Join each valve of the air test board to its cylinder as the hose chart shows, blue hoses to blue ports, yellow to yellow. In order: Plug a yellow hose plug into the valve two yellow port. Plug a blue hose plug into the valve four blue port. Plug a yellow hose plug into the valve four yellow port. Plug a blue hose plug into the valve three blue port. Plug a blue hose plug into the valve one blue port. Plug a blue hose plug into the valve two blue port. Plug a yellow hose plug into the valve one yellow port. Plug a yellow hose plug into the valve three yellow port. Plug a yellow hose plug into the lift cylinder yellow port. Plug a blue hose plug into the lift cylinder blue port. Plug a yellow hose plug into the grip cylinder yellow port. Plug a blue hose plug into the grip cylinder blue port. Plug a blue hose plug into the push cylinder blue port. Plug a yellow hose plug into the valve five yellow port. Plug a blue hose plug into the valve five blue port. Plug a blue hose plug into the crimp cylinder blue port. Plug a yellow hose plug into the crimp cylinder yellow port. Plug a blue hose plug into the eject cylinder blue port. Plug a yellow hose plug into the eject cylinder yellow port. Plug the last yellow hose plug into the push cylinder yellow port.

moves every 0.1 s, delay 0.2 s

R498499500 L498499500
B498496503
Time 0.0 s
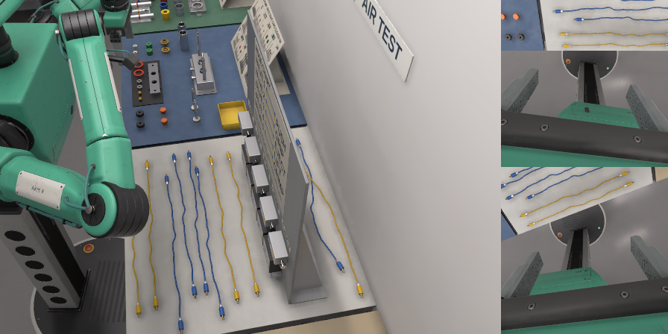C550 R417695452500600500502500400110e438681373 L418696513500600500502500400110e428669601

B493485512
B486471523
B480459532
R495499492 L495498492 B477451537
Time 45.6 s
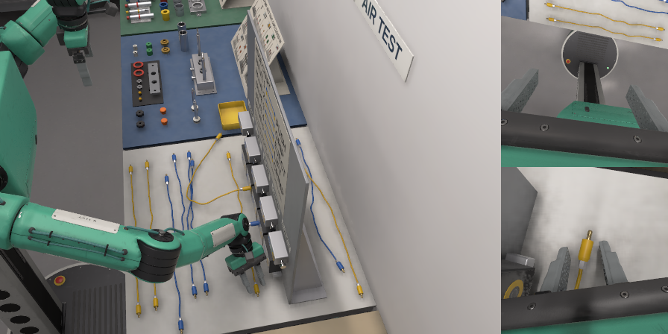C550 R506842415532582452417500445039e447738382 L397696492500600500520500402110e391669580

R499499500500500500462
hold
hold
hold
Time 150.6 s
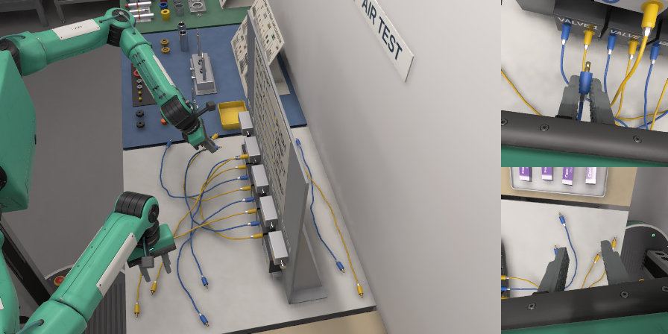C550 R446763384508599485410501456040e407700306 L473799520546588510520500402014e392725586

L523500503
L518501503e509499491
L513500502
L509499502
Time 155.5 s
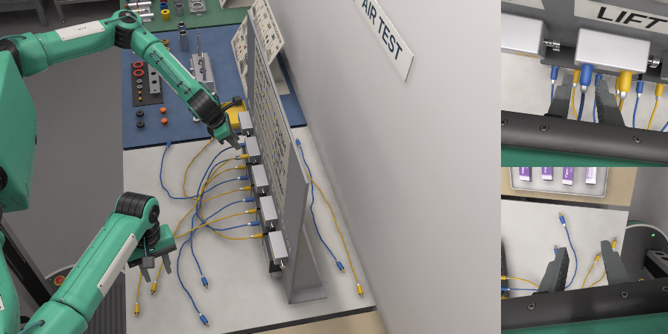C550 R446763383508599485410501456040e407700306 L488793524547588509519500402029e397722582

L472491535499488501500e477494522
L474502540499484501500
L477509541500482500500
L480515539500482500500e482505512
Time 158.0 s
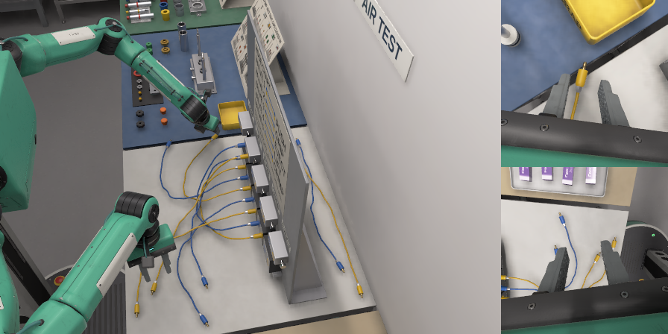C550 R446763384508599485410501456040e407700306 L464831574524588540586500449036e379738592

L501520502500505500500e504507494
L500517501
L499513500
L498510499
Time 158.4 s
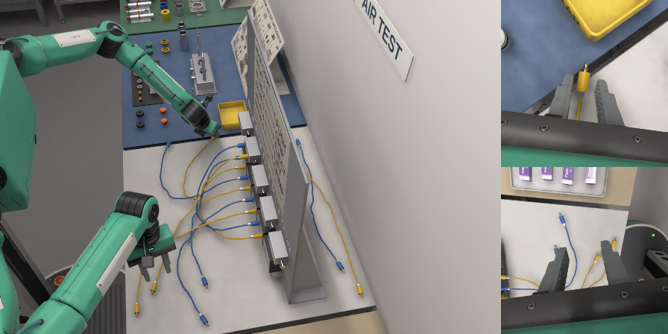C550 R446763384508599485410501456040e407700306 L465839575526589538583500444028e380741590

L499506499500500499503
L499503500
L499500500500500500496
hold
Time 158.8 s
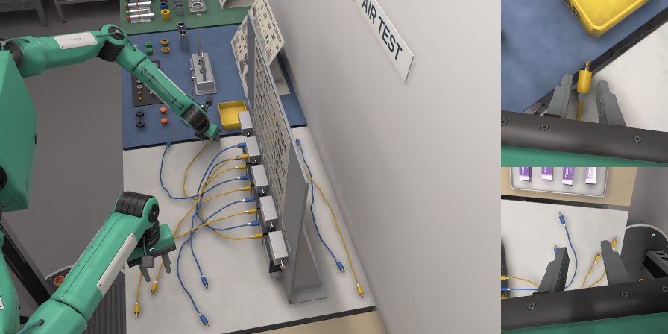C550 R446763384508599485410501456040e407700306 L465842575527588538583499444031e380743589

hold
hold
L499500500500500500474
hold
L500500500
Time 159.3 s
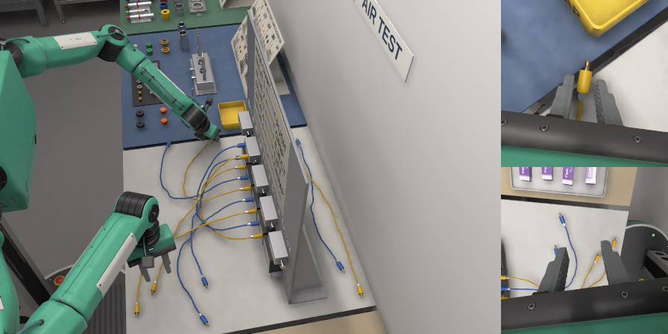C550 R446763384508599485410501456040e407700306 L464842575526589538583500444017e380743589

hold
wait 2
L498493500
L496486499
L495479496500502499500
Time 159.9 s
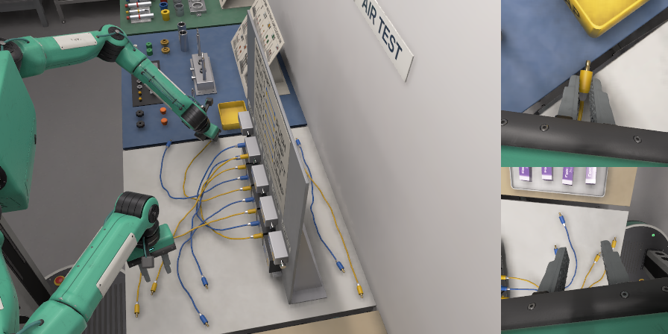C550 R446763384508599485410501456040e407700306 L464842575526589538583500444014e380742589

L494476492500504500500
L494472489500507500500e496484509
L495468486500511500500
L494467484500514500500
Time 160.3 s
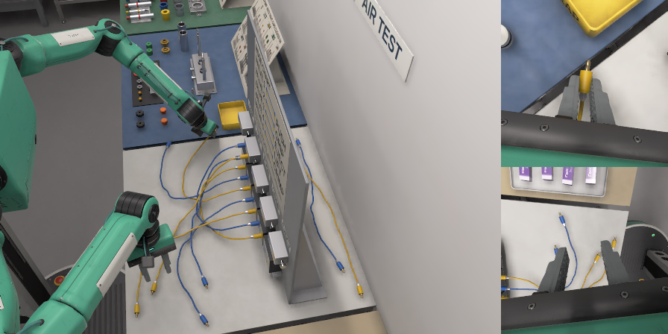C550 R446763384508599485410501456040e407700306 L463832572529588537579500439014e377737593

L494468482500516500500
L495470480500517500500
L497471479500517500500e496484507
L497472478500517500500
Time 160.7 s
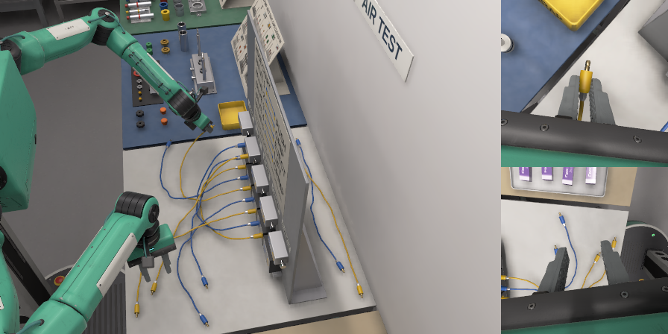C550 R446763384508599485410501456040e407700306 L461819565536588530564499423014e373730598

L498472477500517500500
L500474475500517501500
L503476474500517500500
L506477471499516500500e510488497
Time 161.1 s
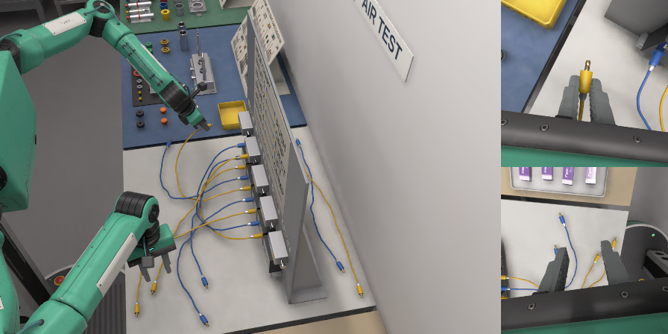C550 R446763384508599485410501456040e407700306 L461808555542588520543500410014e371725600

L510477471500514500500
L515480472500512500500
L520486477500508500500
L526492486499505500500
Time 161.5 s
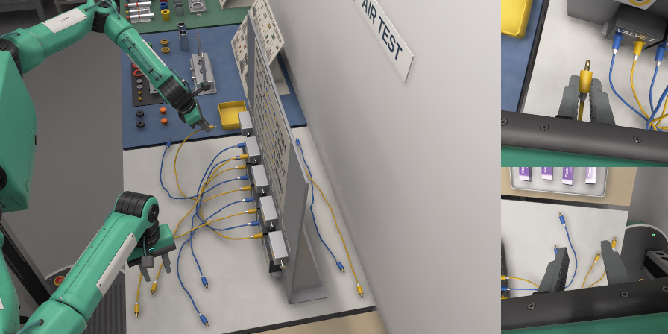C550 R446763384508599485410501456040e407700306 L465799543546588511523500403014e376720598

L528497494
L525499499
L520500501
L514501503e511499491
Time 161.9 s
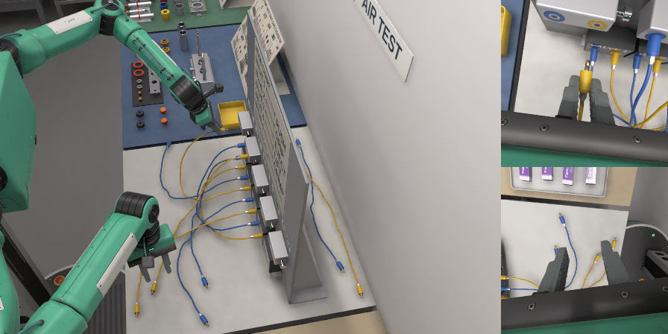C550 R446763384508599485410501456040e407700306 L477797539546589508519499402014e384721593

L509502502
L504501502
hold
hold
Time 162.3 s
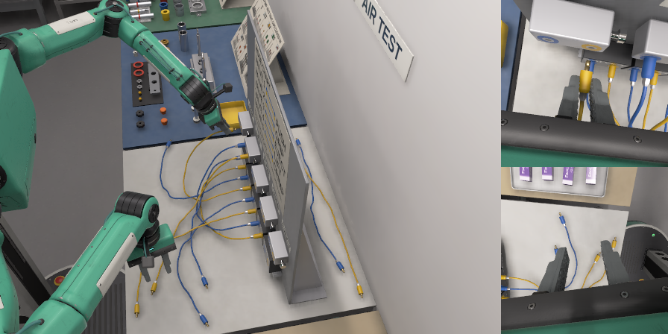C550 R446763384508599485410501456040e407699306 L482798540546589508519499402014e387720591

hold
L502498500501499500500
L505498500
L506499500501500500500
L505499501
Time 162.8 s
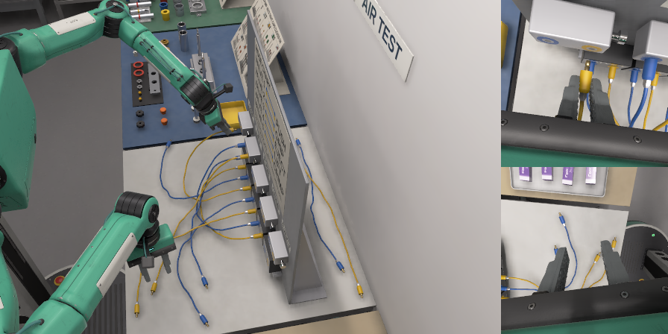C550 R446763384508599485410501456040e407699306 L482798540546588509520500402014e388720590

L504499501
L504499502
L504499501
L504499500
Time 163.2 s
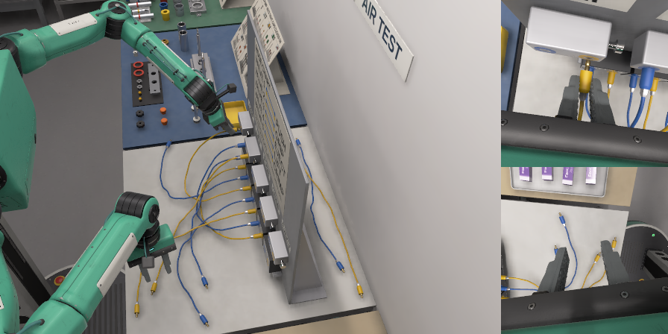C550 R446763384508599485410501456040e407699306 L485798541546588510520500402014e389721589

L503499501
hold
hold
L503499501
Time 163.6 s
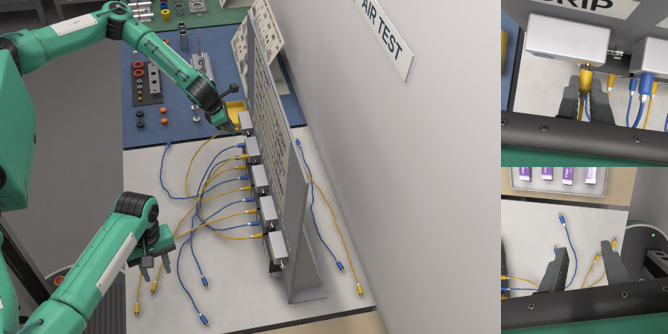C550 R446763384508599485410501456040e407699306 L486798541545589510520501402014e390721589

L505499501
L506499501
L507499501
L509498501
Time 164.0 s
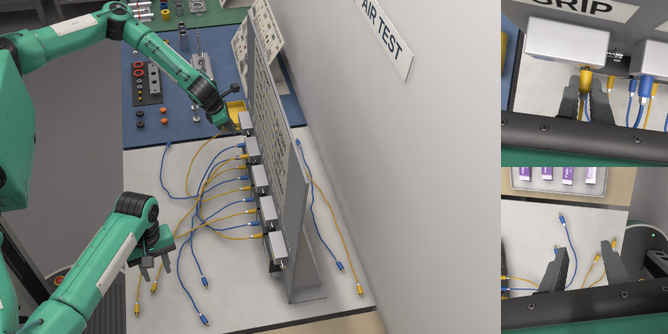C550 R446763384508599485410501456040e407699306 L487798541545589510520501402014e390721588

L510498501
hold
hold
L503498500
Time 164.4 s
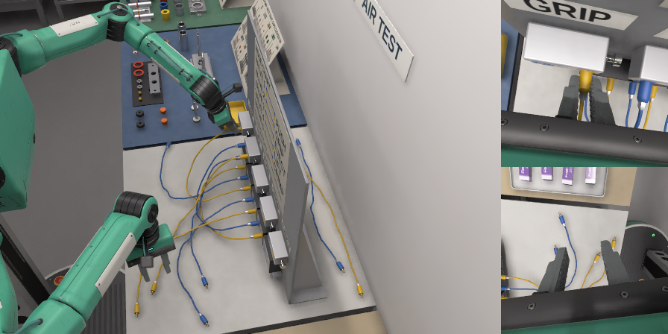C550 R446763384508599485410501456040e407699306 L489798541544589510520501402014e391721587

L500498500
L498499499
L495499499
hold
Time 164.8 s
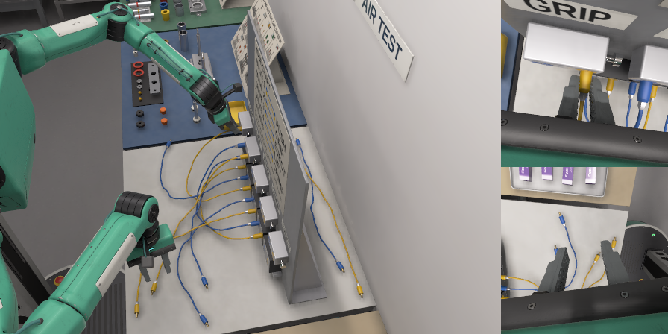C550 R446763384508599485410501456040e407699306 L489798541545589510520501402014e391721588

hold
hold
L496499499500500501514
hold
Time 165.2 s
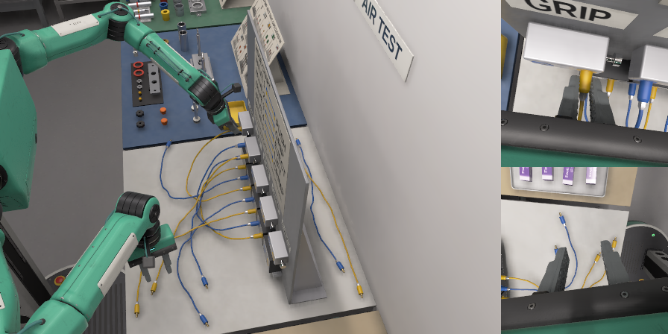C550 R446763384508599485410501456040e407699306 L489798541546588510520501402014e390721588

hold
L498498500
hold
hold
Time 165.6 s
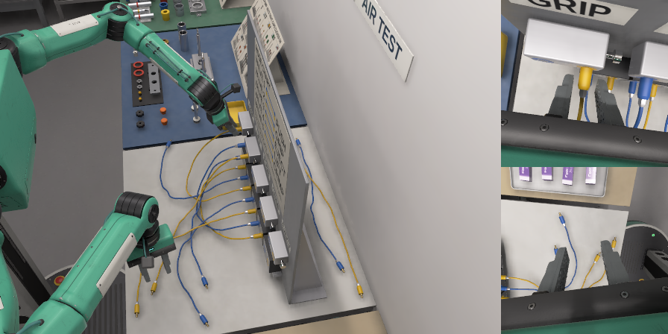C550 R446763383508599485410501456040e407699306 L487798541545589510520501402028e390721588

hold
hold
hold
hold
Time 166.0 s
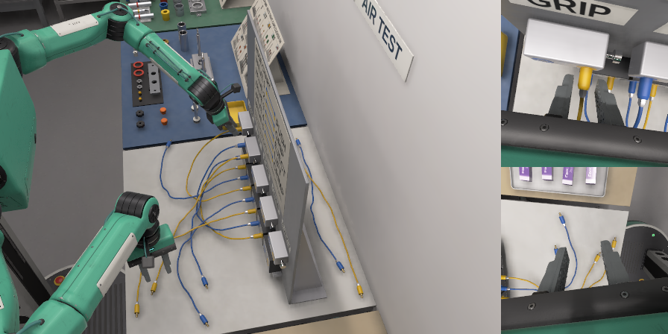C550 R446763384508599485410501456040e407699306 L488798541545589510520501402028e390721588

L494493501
L488486501e494491507
L478480503
L468480506500498500500
L460484510500493500500
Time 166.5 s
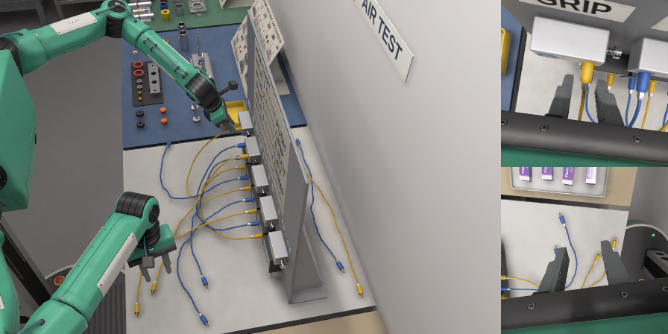C550 R446763384508599485410501456040e407700306 L483793541545589510520501402028e387718591

L456490514500487500500
L457496515500483500500e479498514
L461501515500482500504
L464505514500482500500
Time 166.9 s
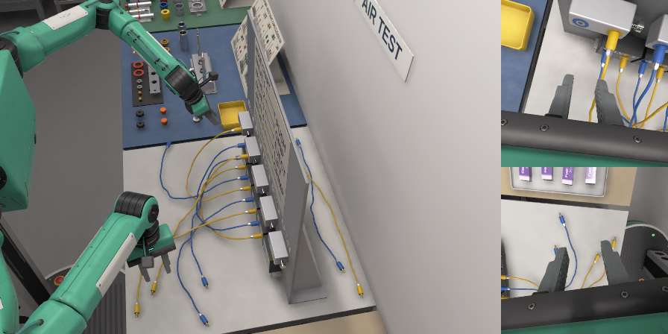C550 R446763384508599485410501456040e407700306 L466789546544588517535501406028e376716599

L466508513500481500500
L467511511500481500500
L469512510500482500500e492506503
L470514510500482500500
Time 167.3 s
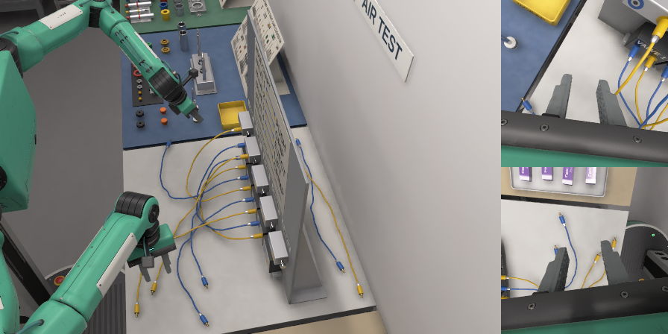C550 R446763384508599485410501456040e407700306 L452792551538588528559500419032e370719602

L471515511500482500503
L470518513500482500500
L471518514500482500497
L471521513500481500500e494508501
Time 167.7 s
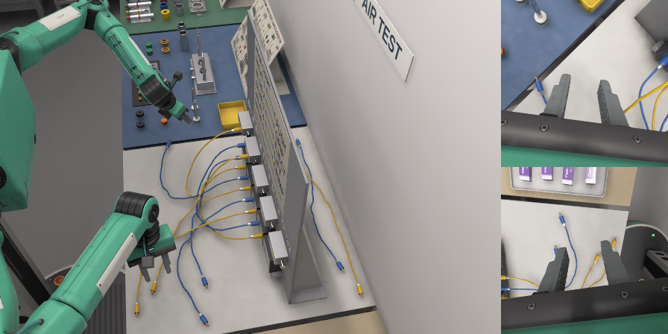C550 R446763384508599485410501456040e407700306 L440798556530588536578500437035e366722603

L472523512500482500500
L473529511501482500500
L474534510500482501500
L477536509500484500500
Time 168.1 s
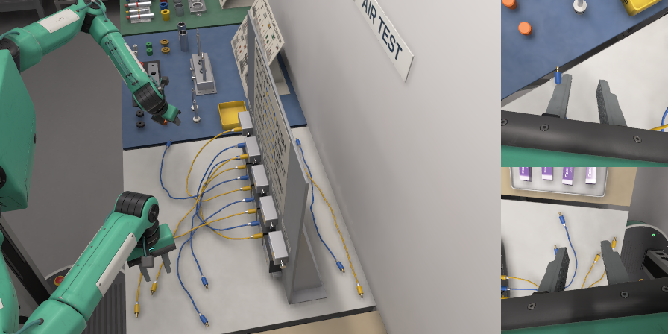C550 R446763384508599485410501456040e407699306 L428809561519588543591500460032e362726604

L481534508500488500500e500514497
L486530506500493500500
L492525503
L496520501
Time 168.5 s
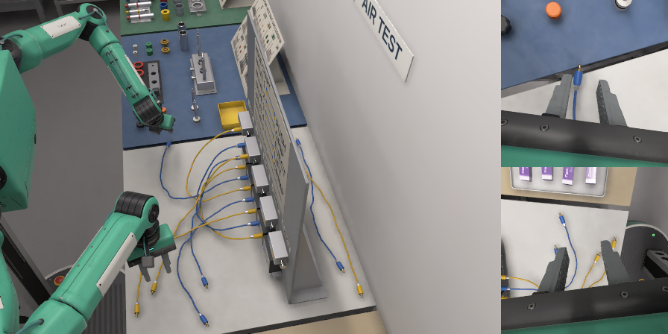C550 R446763384508599485410501456040e407700306 L421823564511588546597500477032e362733602

L497515499
L498509499
hold
hold
